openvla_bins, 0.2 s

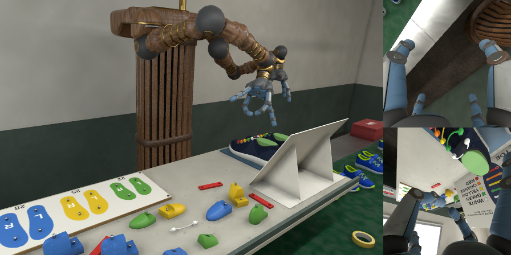R 276 -55 1240, -28 93 -25, 58 -4 -82, 17, tips 0 -18 163, 145 0 158, 0 18 163, -141 0 162. L 544 -206 1824, -5 95 30, -79 15 -60, 195, tips 0 110 179, 110 0 179, 0 -110 179, -110 0 179. Base. Camera 557, 4 -95 -31

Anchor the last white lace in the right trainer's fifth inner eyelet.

100 132 96 138 137 121 23 128 128 128 128 128 128 128 128 128 128 128 128 128 128 128 128 128 128 255 128 128 128 128 128 128 128 128 128 128 128 128 128 128 128
